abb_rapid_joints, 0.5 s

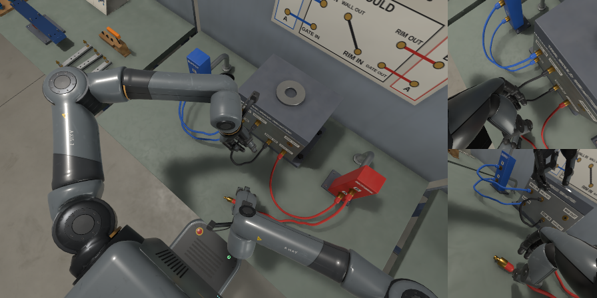R joints 77 47 -94 132 -153 69 -78, 357 25 58, 3 13 -99, 95 32 7, 30, tips 17 23 123, 26 70 124, 6 70 124, -13 40 67. L joints 77 75 -73 110 -83 75 -36, 491 100 214, 10 -71 -70, -2 -71 71, 31, tips 17 -23 124, 26 -70 124, 6 -71 125, -13 -40 67. Torso joints 715. Base. Camera 250 6 871, 27 21 -94, 62 -78 0
T_ROB_R: MoveAbsJ [77.3,46.6,-94.1,132.4,-153.0,69.4,-77.8], vmax, fine, tool0;
T_ROB_R: g_MoveTo 30.3;
T_ROB_R: Set_thumb [17.0,23.4,123.5];
T_ROB_R: Set_index [25.6,70.1,124.2];
T_ROB_R: Set_middle [5.6,70.4,124.4];
T_ROB_R: Set_ring [-13.1,40.2,66.8];
T_ROB_L: MoveAbsJ [77.0,74.9,-72.8,110.4,-83.2,75.0,-35.5], vmax, fine, tool0;
T_ROB_L: g_MoveTo 30.9;
T_ROB_L: Set_thumb [16.9,-22.9,123.8];
T_ROB_L: Set_index [25.6,-70.1,124.4];
T_ROB_L: Set_middle [5.6,-70.6,124.8];
T_ROB_L: Set_ring [-13.1,-40.0,66.8];
Set_torso [715.3];
Set_base [0.0,0.0,0.0];

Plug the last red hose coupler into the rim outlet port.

T_ROB_R: MoveAbsJ [75.2,43.0,-95.1,129.6,-156.0,69.9,-76.7], vmax, fine, tool0;
T_ROB_R: g_MoveTo 30.5;
T_ROB_R: Set_thumb [16.9,23.4,123.5];
T_ROB_R: Set_index [25.5,69.9,124.1];
T_ROB_R: Set_middle [5.6,70.8,124.5];
T_ROB_R: Set_ring [-13.3,40.6,67.0];
T_ROB_L: MoveAbsJ [75.6,78.1,-72.3,110.9,-82.0,75.0,-38.6], vmax, fine, tool0;
T_ROB_L: Set_thumb [17.1,-22.5,123.4];
T_ROB_L: Set_index [25.4,-70.1,124.4];
T_ROB_L: Set_middle [5.6,-69.9,125.5];
T_ROB_L: Set_ring [-13.2,-39.8,66.2];
